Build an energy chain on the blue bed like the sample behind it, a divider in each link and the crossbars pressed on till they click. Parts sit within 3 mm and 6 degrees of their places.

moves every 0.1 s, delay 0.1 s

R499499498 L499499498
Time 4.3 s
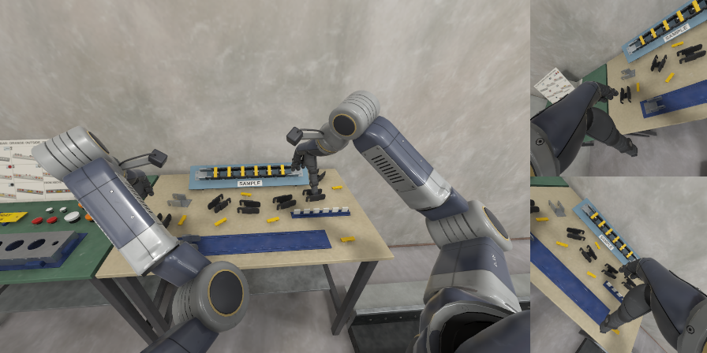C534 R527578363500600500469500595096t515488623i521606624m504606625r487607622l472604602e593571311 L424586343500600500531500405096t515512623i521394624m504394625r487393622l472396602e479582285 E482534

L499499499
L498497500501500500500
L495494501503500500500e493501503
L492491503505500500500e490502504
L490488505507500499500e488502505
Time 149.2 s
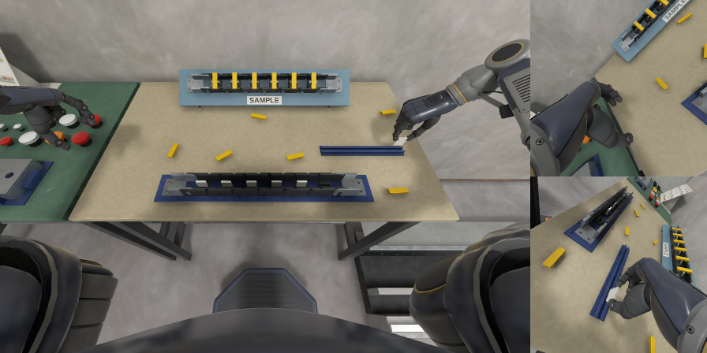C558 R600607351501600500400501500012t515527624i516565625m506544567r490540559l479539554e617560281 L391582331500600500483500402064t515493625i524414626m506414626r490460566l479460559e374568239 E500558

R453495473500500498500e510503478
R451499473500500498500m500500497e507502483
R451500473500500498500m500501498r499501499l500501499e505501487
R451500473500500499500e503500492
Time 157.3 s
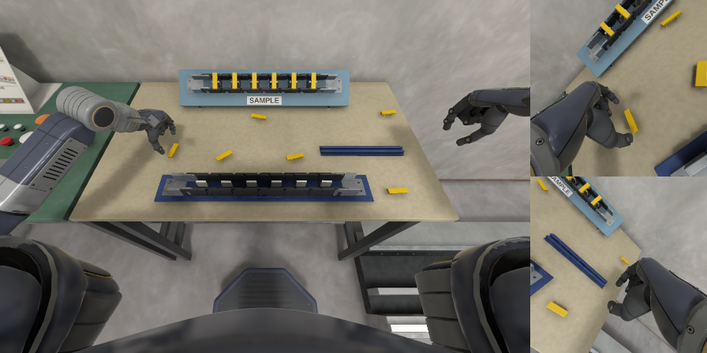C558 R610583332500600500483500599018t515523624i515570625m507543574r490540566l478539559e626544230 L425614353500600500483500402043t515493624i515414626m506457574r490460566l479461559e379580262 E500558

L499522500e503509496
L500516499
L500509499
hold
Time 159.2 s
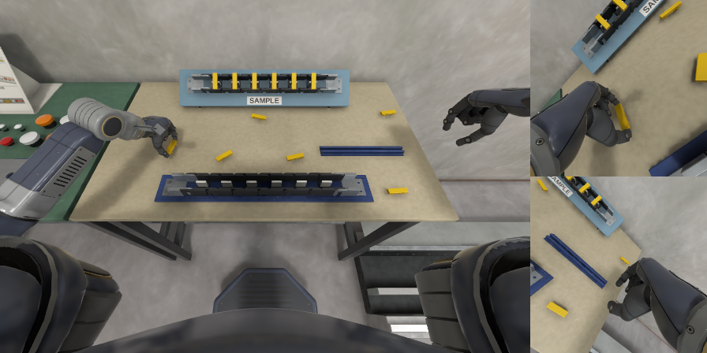C558 R610583332500600500483500599018t515523624i515570625m507543574r490540566l478539559e626544230 L426615351500600499485499401032t515485624i515420626m506457569r490460562l479461555e380580262 E500558

L528476468498495500500m500500497r500500497l500500498e497487505
L533487463497495500500e500493507
L535496461497495500500m500500497r500499498l500499498e502496510
L535500461497495500500
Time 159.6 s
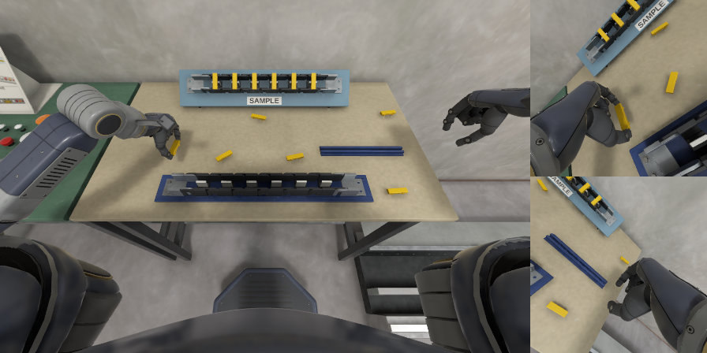C558 R610583332500600500483500599018t515523624i515570625m507543574r490540566l478539559e626544230 L437607340500600496491496400032t515486624i515420626m506457566r490460559l479460553e379577264 E500558

L534502462497495500500
L529505467497496500500m500499498r499499499l500499499
L523507473498498500500
L514510483498499500500
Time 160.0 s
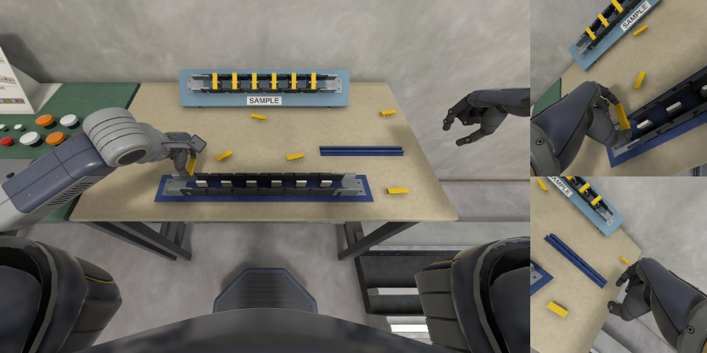C558 R610583332500600500483500599018t515523624i515570625m507543574r490540566l478539559e626544230 L451608324500600493498493400032t515486624i515420626m506456564r490459558l479459552e381577271 E500558

L507512492499499500500m500499500r500499499l500499499
L502508496
hold
hold
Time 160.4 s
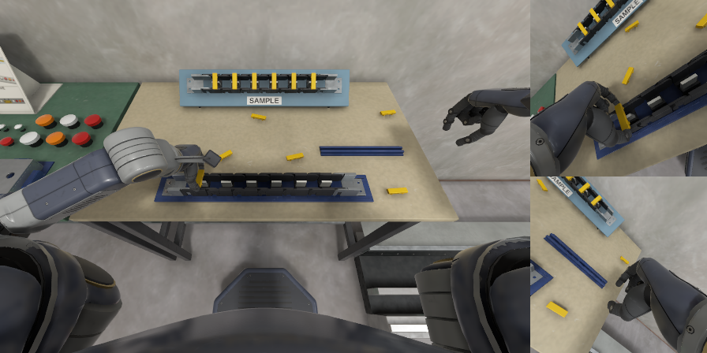C558 R610583332500600500483500599018t515523624i515570625m507543574r490540566l478539559e626544230 L455612319500600491500491400033t515486624i515420625m506455563r490458556l478458551e383579273 E500558

hold
L499502500500501500500e499497499
L498504501
L498504500
